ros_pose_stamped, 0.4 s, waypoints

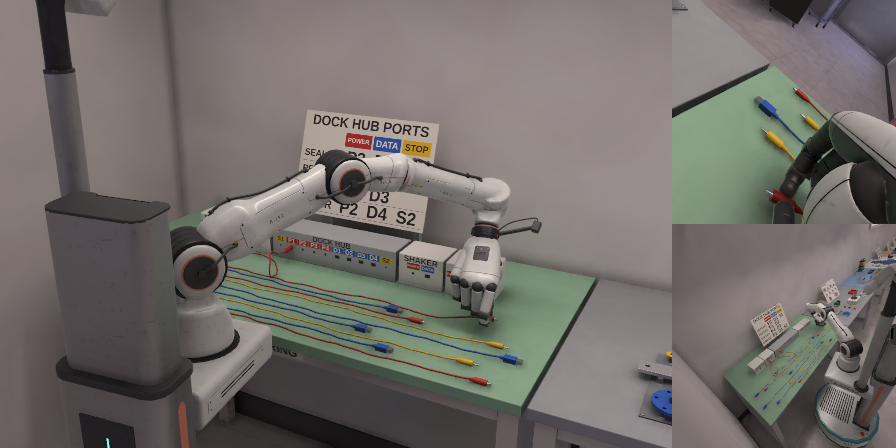R 484 -509 14, 0 -2 -100, -100 -4 0, 0, tips 24 54 153, 26 80 155, 9 64 89, -14 60 79, -31 60 72. Base. Camera -1071 -776 831, 87 36 -35, 38 -93 -1
pose: {position: {x: 0.4836, y: -0.5091, z: 0.0144}, orientation: {x: 0.720, y: -0.694, z: 0.009, w: 0.006}}
gripper: {position: 0.0000}
thumb: {thumb_x: 0.0243, thumb_y: 0.0543, thumb_z: 0.1532}
index: {index_x: 0.0260, index_y: 0.0799, index_z: 0.1554}
middle: {middle_x: 0.0093, middle_y: 0.0642, middle_z: 0.0891}
ring: {ring_x: -0.0142, ring_y: 0.0601, ring_z: 0.0794}
little: {little_x: -0.0310, little_y: 0.0595, little_z: 0.0721}
base: {forward: 0.0000, left: 0.0000, turn_left: 0.000}

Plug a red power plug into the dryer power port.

pose: {position: {x: 0.4880, y: -0.4828, z: 0.0611}, orientation: {x: 0.851, y: -0.522, z: 0.043, w: 0.026}}
thumb: {thumb_x: 0.0275, thumb_y: 0.0753, thumb_z: 0.1419}
index: {index_x: 0.0305, index_y: 0.0591, index_z: 0.1429}
middle: {middle_x: 0.0093, middle_y: 0.0644, middle_z: 0.0889}
ring: {ring_x: -0.0144, ring_y: 0.0607, ring_z: 0.0789}
little: {little_x: -0.0304, little_y: 0.0595, little_z: 0.0720}
